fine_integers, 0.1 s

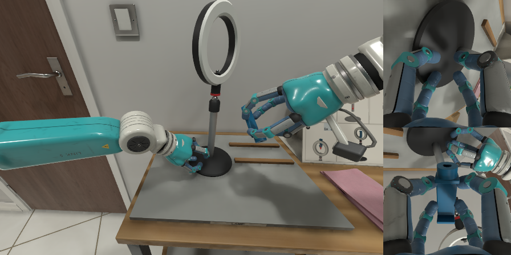R 429 -118 203, 47 55 -69, 14 73 67, 35, tips 0 -26 123, 25 0 123, 0 23 123, -27 0 123. L 493 -3 48, 43 -61 -66, 85 2 53, 28, tips 0 21 123, 21 0 123, 0 -21 123, -21 0 123. Base. Head 3 29. Camera 166 4 331, 88 4 -48, 5 -100 0
42898,-11781,20296,4150,25373,9352,3537,0,-2556,12279,2474,0,12277,0,2322,12312,-2686,0,12340,49333,-348,4848,17591,14726,-878,2814,0,2066,12311,2081,0,12315,0,-2088,12323,-2062,0,12319,0,0,0,483,4978

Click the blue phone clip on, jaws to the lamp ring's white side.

43658,-11400,22224,3063,24053,10313,2075,0,-2163,12116,1789,0,12042,-200,1623,12108,-1954,0,12107,49373,-234,3970,17650,14815,-857,3954,0,2089,12280,2885,0,12606,0,-3204,12616,-2094,0,12331,-8,-1,0,462,4975
